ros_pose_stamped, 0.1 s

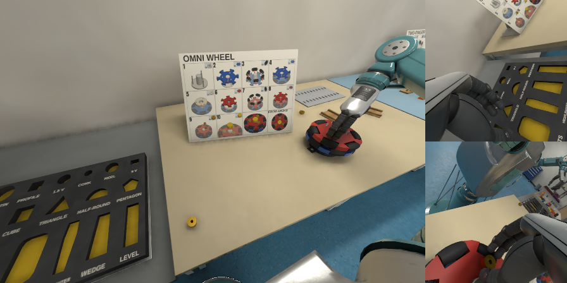R 365 -520 92, -1 4 -100, -24 97 4, 26, tips 16 27 124, 24 68 125, 7 68 125. L 363 361 173, 0 0 -100, -82 58 0, 31, tips 15 -24 125, 24 -70 126, 6 -70 125. Base. Head -23 44. Camera 203 -31 382, 66 -27 -70, -38 -92 0
right_pose: {position: {x: 0.3655, y: -0.5196, z: 0.0923}, orientation: {x: 0.119, y: -0.993, z: -0.018, w: 0.002}}
right_gripper: {position: 0.0262}
right_thumb: {thumb_x: 0.0155, thumb_y: 0.0267, thumb_z: 0.1238}
right_index: {index_x: 0.0235, index_y: 0.0681, index_z: 0.1254}
right_middle: {middle_x: 0.0066, middle_y: 0.0677, middle_z: 0.1251}
left_pose: {position: {x: 0.3625, y: 0.3608, z: 0.1728}, orientation: {x: -0.460, y: 0.888, z: 0.000, w: 0.000}}
left_gripper: {position: 0.0313}
left_thumb: {thumb_x: 0.0150, thumb_y: -0.0237, thumb_z: 0.1248}
left_index: {index_x: 0.0243, index_y: -0.0699, index_z: 0.1258}
left_middle: {middle_x: 0.0063, middle_y: -0.0701, middle_z: 0.1250}
base: {forward: 0.0000, left: 0.0000, turn_left: 0.000}
head: {pan: -0.394, tilt: 0.773}

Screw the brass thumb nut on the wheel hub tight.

right_pose: {position: {x: 0.3658, y: -0.5198, z: 0.0907}, orientation: {x: 0.127, y: -0.992, z: -0.018, w: 0.003}}
right_gripper: {position: 0.0274}
right_thumb: {thumb_x: 0.0155, thumb_y: 0.0255, thumb_z: 0.1248}
right_middle: {middle_x: 0.0066, middle_y: 0.0678, middle_z: 0.1251}
left_pose: {position: {x: 0.3627, y: 0.3607, z: 0.1726}, orientation: {x: -0.460, y: 0.888, z: 0.000, w: 0.000}}
left_gripper: {position: 0.0312}
left_thumb: {thumb_x: 0.0149, thumb_y: -0.0238, thumb_z: 0.1248}
left_middle: {middle_x: 0.0062, middle_y: -0.0692, middle_z: 0.1249}
base: {forward: 0.0000, left: 0.0001, turn_left: 0.000}
head: {pan: -0.391, tilt: 0.773}
